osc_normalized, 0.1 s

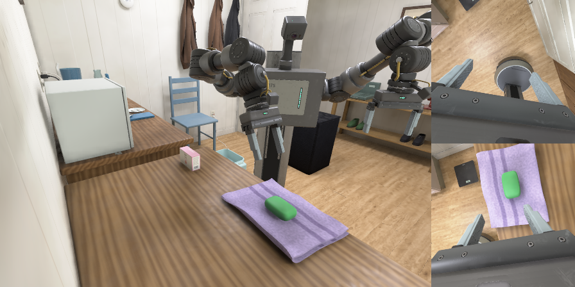R 693 -89 965, 35 32 -88, 67 -75 0, 76. L 526 279 997, 0 0 -100, 0 -100 0, 110. Camera 1284 -142 1238, -91 -15 -40, -17 99 1

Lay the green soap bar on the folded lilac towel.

done
